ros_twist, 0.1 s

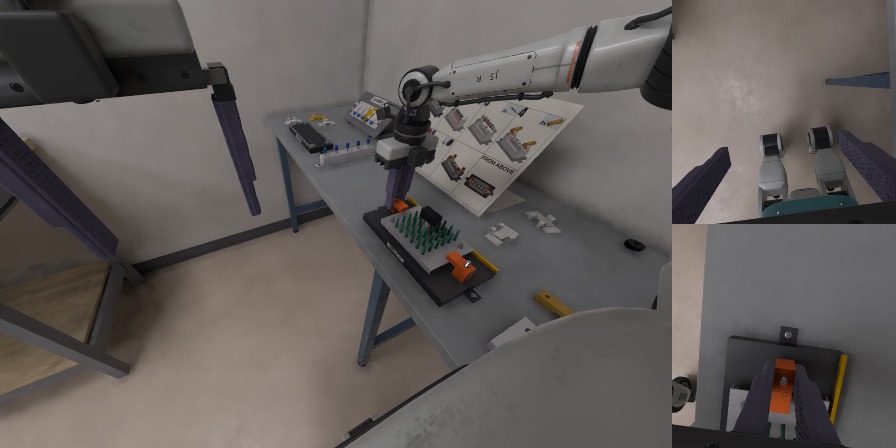R 495 -374 52, 0 0 -100, 0 -100 0, 22. L 371 31 248, 0 0 -100, 0 -100 0, 128. Base. Head -26 43. Camera 145 -36 405, 66 -32 -68, -44 -90 0

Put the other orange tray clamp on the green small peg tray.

right_twist: {linear: {x: 0.001, y: 0.000, z: -0.019}, angular: {x: 0.00, y: 0.00, z: 0.00}}
right_gripper: {position: 0.000}
left_twist: {linear: {x: 0.000, y: 0.000, z: 0.000}, angular: {x: 0.00, y: 0.00, z: 0.00}}
left_gripper: {position: 0.128}
cmd_vel: {linear: {x: 0.000, y: 0.000}, angular: {z: 0.00}}
head: {pan: 0.00, tilt: 0.00}
